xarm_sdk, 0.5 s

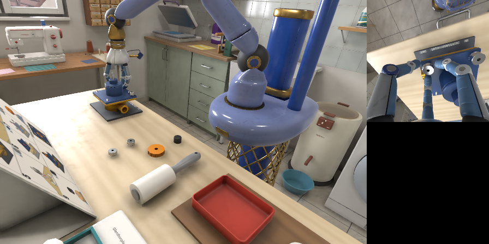R 397 -397 86, 0 0 -100, 72 69 0, 36, tips 0 -26 146, 22 13 146, -23 13 147. Base. Camera 801 448 410, -60 -64 -48, -75 65 6
arm.set_servo_cartesian([397.0, -396.8, 85.6, 180.0, 0.1, 133.7])
arm.set_gripper_position(214)
arm.move_thumb(0.0, -26.1, 146.4)
arm.move_index(22.2, 12.7, 146.5)
arm.move_middle(-22.6, 12.9, 146.6)
base.move(0.0, 0.0, 0.0)

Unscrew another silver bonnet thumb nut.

arm.set_servo_cartesian([402.9, -381.9, 85.6, 180.0, 0.1, 133.7])
arm.set_gripper_position(216)
arm.move_thumb(0.0, -25.3, 146.3)
arm.move_index(22.4, 12.9, 146.4)
arm.move_middle(-23.0, 12.6, 146.0)
base.move(0.1, 0.0, 0.0)
